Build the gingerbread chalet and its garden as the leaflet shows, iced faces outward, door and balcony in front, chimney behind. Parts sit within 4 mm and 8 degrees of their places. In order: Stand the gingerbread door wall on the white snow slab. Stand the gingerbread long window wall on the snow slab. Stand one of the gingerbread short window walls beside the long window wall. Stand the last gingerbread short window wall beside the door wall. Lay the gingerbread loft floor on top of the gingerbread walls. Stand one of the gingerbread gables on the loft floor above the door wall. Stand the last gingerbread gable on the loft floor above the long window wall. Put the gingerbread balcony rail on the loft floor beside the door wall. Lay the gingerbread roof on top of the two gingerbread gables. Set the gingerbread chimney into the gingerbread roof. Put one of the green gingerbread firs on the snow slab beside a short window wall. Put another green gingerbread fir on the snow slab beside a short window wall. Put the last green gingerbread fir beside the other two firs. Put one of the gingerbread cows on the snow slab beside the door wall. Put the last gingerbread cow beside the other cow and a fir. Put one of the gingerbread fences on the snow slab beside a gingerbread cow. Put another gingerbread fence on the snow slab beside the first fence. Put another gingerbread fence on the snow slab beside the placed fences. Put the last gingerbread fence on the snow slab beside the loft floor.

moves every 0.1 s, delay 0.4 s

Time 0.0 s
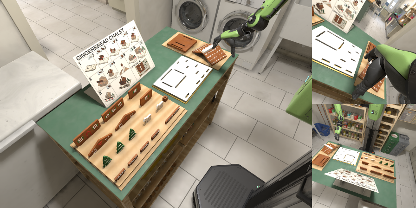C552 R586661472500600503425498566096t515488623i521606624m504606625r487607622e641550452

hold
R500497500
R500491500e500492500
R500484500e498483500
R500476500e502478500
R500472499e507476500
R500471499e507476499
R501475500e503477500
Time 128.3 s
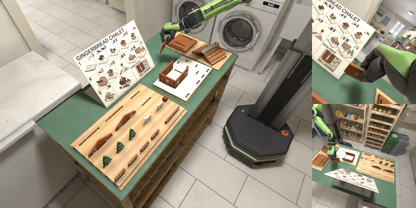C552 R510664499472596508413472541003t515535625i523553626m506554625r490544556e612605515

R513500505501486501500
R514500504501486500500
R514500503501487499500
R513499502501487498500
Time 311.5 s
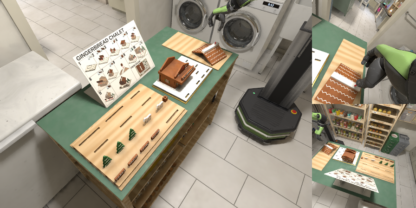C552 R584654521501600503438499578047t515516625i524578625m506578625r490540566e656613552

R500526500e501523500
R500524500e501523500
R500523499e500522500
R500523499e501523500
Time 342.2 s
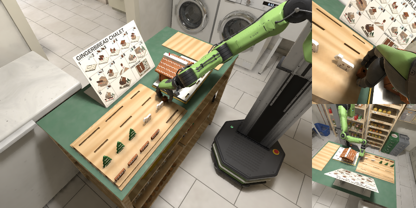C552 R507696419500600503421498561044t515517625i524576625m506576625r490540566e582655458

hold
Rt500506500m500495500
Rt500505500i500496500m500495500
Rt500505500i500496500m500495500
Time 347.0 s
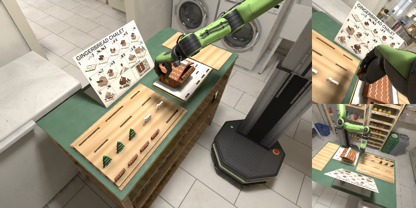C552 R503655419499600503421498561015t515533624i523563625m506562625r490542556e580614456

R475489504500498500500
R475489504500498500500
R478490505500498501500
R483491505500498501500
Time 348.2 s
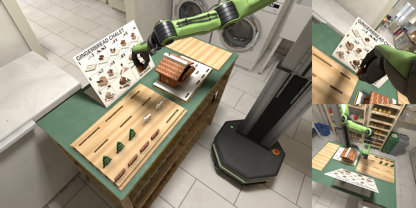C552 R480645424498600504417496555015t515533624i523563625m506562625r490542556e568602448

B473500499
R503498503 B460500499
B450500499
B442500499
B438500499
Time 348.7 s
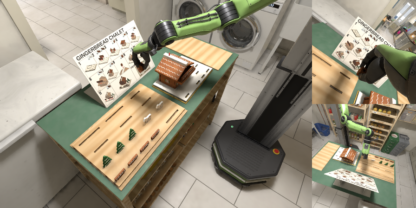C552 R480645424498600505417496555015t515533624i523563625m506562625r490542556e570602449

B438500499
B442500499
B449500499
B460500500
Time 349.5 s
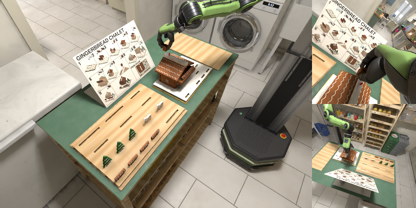C552 R510645462497600504417495556015t515533624i523563625m506562625r490542556e598602485

hold
hold
hold
R501500501
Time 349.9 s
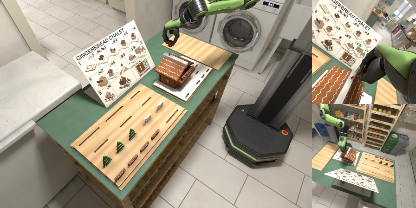C552 R514645468497600504417495556015t515533624i523563625m506562625r490542556e603602491

R500502499
R500505498
R500506499500500499500
R501505500
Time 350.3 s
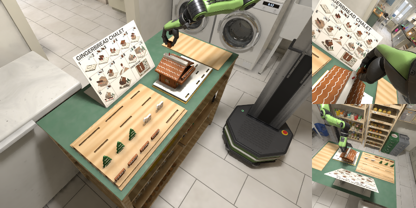C552 R514645467498600504417496556015t515533624i523563625m506562625r490542556e603602491

R501504500
R501504500500500500500
R501504500
hold
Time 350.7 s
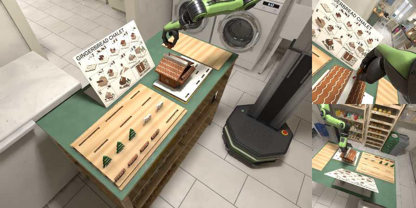C552 R514647467498600504417496556015t515533624i523563625m506562625r490542556e603602490

hold
hold
R500501500
R500507500e500507500
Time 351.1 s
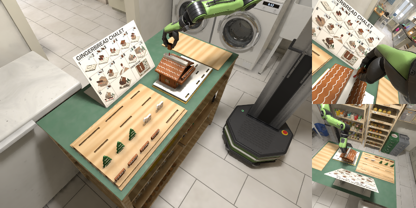C552 R514648467499600504417497555015t515533624i523563625m506562625r490542556e603603490

R500512500e500513500
R500512500e500513500
hold
hold
hold
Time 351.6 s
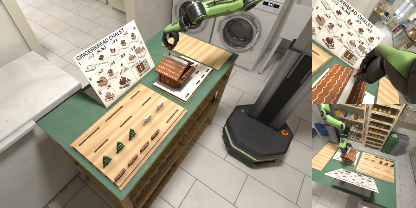C552 R514650467498600504417497555015t515533624i523563625m506562625r490542556e603604490

hold
hold
R500501499
R499501499
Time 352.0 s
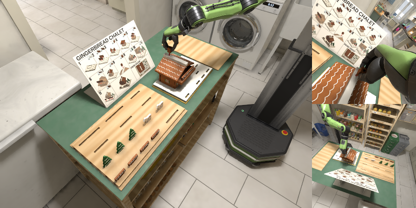C552 R514653467499600504417497555015t515533624i523563625m506562625r490542556e603607490

R499501499500500499500
R499501499
R499501499500499499500
R499501500
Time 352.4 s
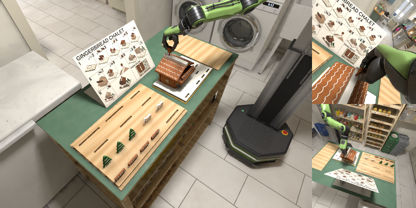C552 R514653467499600504417497555015t515533624i523563625m506562625r490542556e603607490

hold
hold
Rt500509497i500496499m500493497r500501500
hold
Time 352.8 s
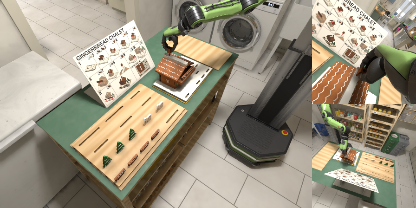C552 R514654467500600504416498555015t515533624i523563625m506562625r490542556e603607489

hold
R500500500
R500501500
R500502500e500503500
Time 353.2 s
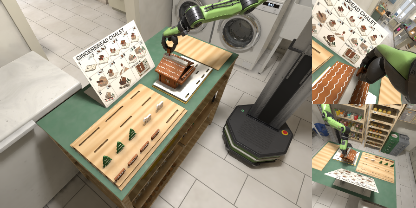C552 R514654467500600504416498555015t515532624i524563625m506562625r490543556e602607489

R500503499e500504500
R500503500e500504500
R500503500e500504500
R501504500e500505500
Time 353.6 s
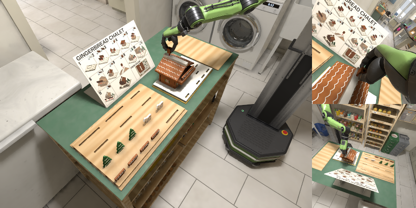C552 R514654467500600504416498555015t515532624i524563625m506562625r490543556e602607489

R501504500e500505500
R500504500e500505500
R500505500e500505500
R500504500e500505500
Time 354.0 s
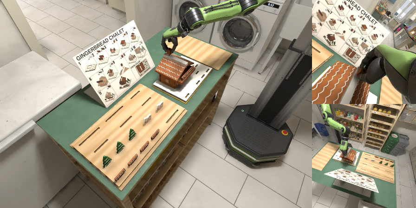C552 R514656467500600504416498555015t515532624i524563625m506562625r490543556e602608489

R500504500e500504500
R500503500e500504500
R501502500e500503500
R501502500e500502500
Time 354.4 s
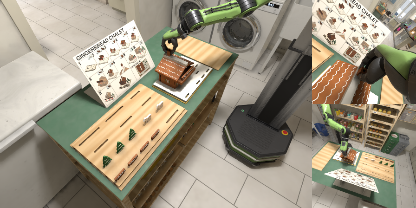C552 R514658467500600504416498555015t515532624i524563625m506562625r490543556e602610489

Re500502500
R500500500
hold
hold
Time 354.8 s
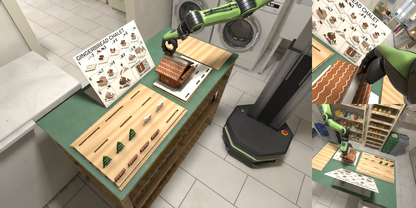C552 R514659467500600504416498555015t515532624i524563625m506562625r490543556e602612489

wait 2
Rt501509498m499494498
Rt501504499i500498500m500497499
Rt500499500i500501500m501500500
Rt500498500i500502500m500502500
Rt500498500i500503500m500503500
Rt500497500i500504500m500504500
Rt500491500i500509500m500509500r500499503
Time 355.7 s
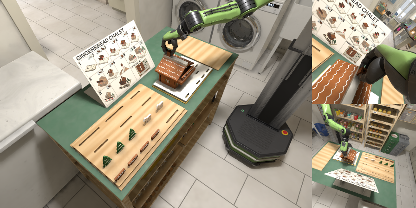C552 R514659467500600504416498555016t515531624i524563625m506562625r490543556e602612489

Rt500491500i500507500m500509500r500499505
Rr500499505
Ri500502500r500499505
Rr500499505
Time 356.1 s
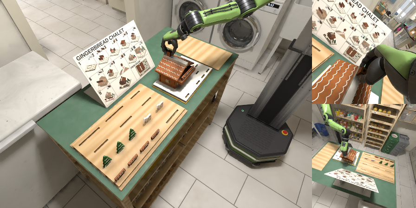C552 R514659467500600504416498555023t515528624i524567625m507566625r490543556e602612489

Rr500499504
hold
hold
R500499500
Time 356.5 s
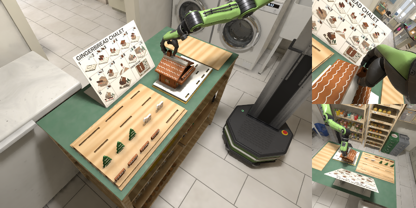C552 R514659467500600504416498555038t515520624i524573625m507574625r490541563e602612489

R500494500e500494500
R500486500e500486500
R501479500e500480501
R501477500e500478501
R501479500e500479500
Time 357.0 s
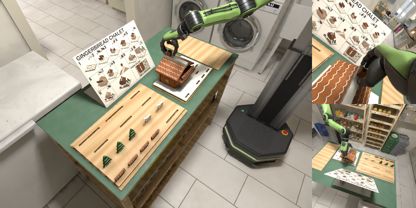C552 R514659467500600504416498555039t515520624i524574625m507574625r490541566e602612489

R500487500e500486500
hold
R500500500
hold
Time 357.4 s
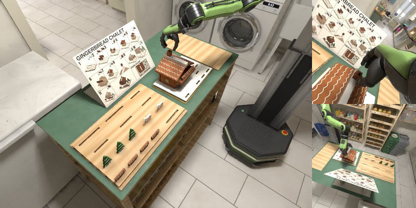C552 R514650467500600504416498555039t515520624i524574625m507574625r490541566e602604489

hold
hold
B501500500
B507500500
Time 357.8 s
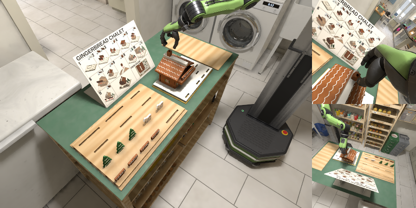C552 R514648467500600504416498555039t515520624i524574625m507574625r490541566e602601489

B516500500
B525500500
B533500500
B542500500
B549500499
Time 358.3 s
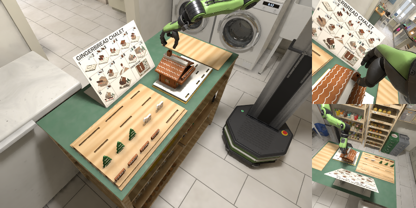C552 R513647466500600504416498555039t515520624i524574625m507574625r490541566e602601488

B556500499
B561500499
B565500499
B568500499
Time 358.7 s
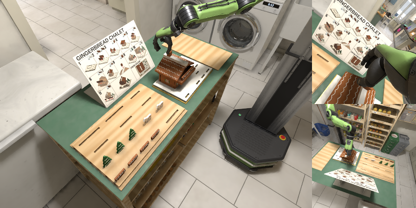C552 R503647454500600504416498555039t515520624i524574625m507574625r490541566e593601478

B570500500
B571500500
B570500499
B568500499
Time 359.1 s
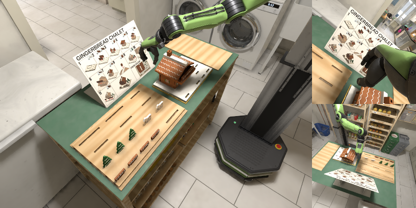C552 R486648433500600504416498555039t515520624i524574625m507574625r490541566e577601458

B565500499
B560500499
B555500499
B548500500
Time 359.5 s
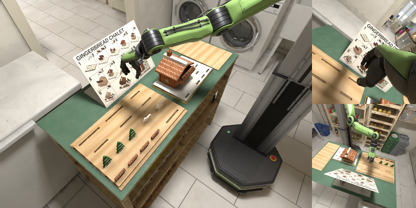C552 R467648410500600504417498555039t515520624i524574625m507574625r490541566e558601435

B541500500
B532500500
B523500500
B514500500
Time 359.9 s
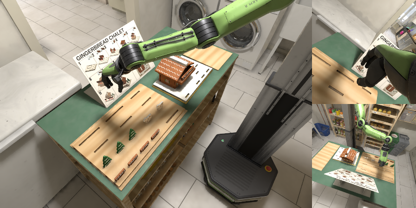C552 R451648391500600504417498555039t515520624i524574625m507574625r490541566e542601415

hold
hold
R502499501 B500500500
R504499498
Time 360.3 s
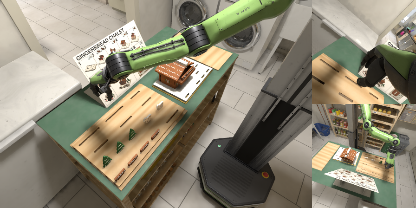C552 R443648381500600504417498555039t515520624i524574625m507574625r490541566e533601403

R506500494
R510501492
R514499491500501500500
R519498489499501500500
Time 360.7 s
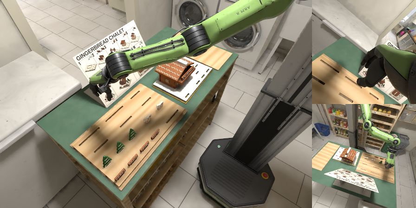C552 R443647381500600504417498555039t515520624i524574625m507574625r490541566e532601402

R523498487499501501500
R524498485498501501500
R524497484497502501500
R524496484496502502500
